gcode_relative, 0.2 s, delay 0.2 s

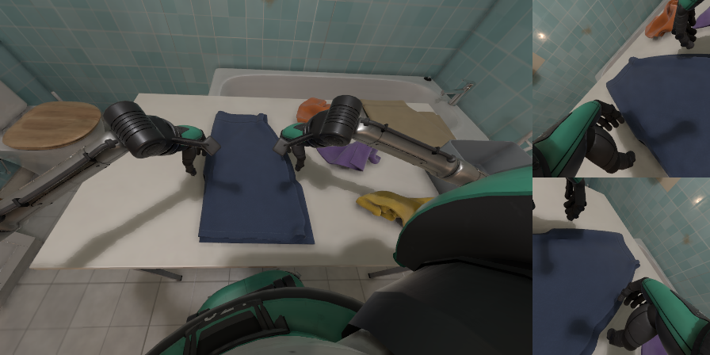R 411 -224 72, -4 -8 -100, 99 11 -5, 52, tips 15 13 124, 21 80 125, 4 80 125, -13 81 122, -27 83 109. L 475 22 77, 2 6 -100, -89 46 1, 52, tips 15 -13 124, 21 -80 125, 4 -81 125, -13 -81 122, -28 -83 109. Base. Head -20 49. Camera 132 -27 468, 51 -23 -83, -34 -94 5

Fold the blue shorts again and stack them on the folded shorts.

T1 G91 G1 X2.6 Y5.3 Z-8.9 A0.5 B-0.9 C-5.9 S52.1
T2 G91 G1 X0.4 Y-8.3 Z-11.0 A0.5 B0.1 C0.4 S52.4
